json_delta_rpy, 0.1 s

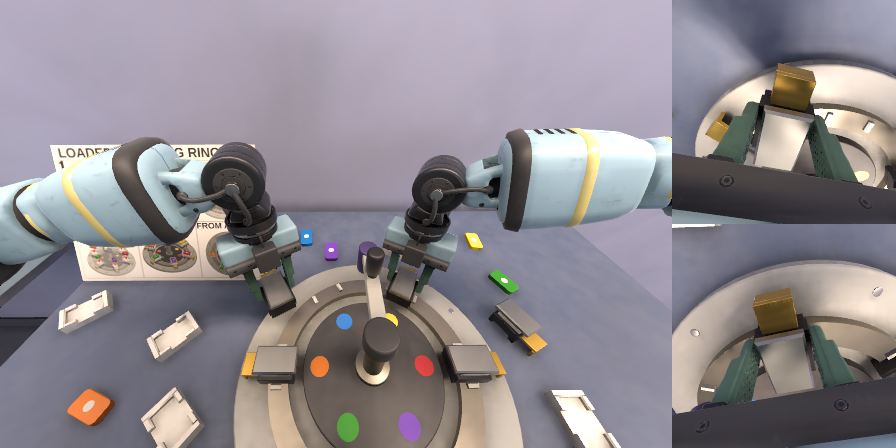R 478 -139 68, -11 6 -99, -50 -87 0, 47. L 441 110 101, -13 -7 -99, 51 -86 0, 47. Base. Head 0 41. Camera 215 0 448, 75 0 -66, 0 -100 0

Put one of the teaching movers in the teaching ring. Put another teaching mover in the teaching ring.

{"right": {"position": {"x": 0.3, "y": 0.0, "z": -2.8}, "grip": 0.35}, "left": {"grip": 0.35}}
